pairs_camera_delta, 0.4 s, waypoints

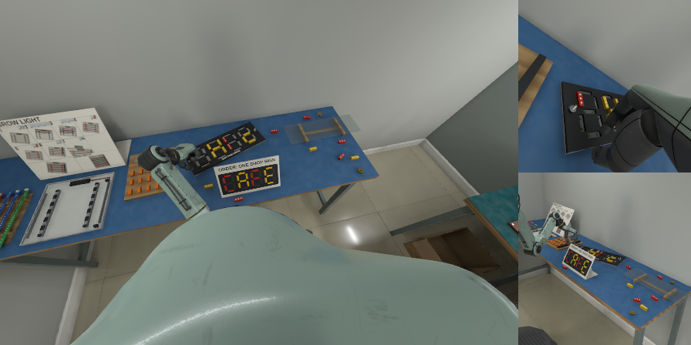R -324 -41 836, 14 49 86, 13 -87 48, 11, tips 19 35 148, 21 78 150, 8 52 89, -13 49 79. Base. Camera 799, 0 -51 -86

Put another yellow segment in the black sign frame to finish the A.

position x=+23 y=+47 z=-18 rotation rx=-1.3 ry=-7.1 rz=-16.4 thumb thumb_x=+0 thumb_y=+0 thumb_z=+0 index index_x=-1 index_y=+0 index_z=+0 middle middle_x=+0 middle_y=+0 middle_z=+0 ring ring_x=+0 ring_y=+0 ring_z=+0
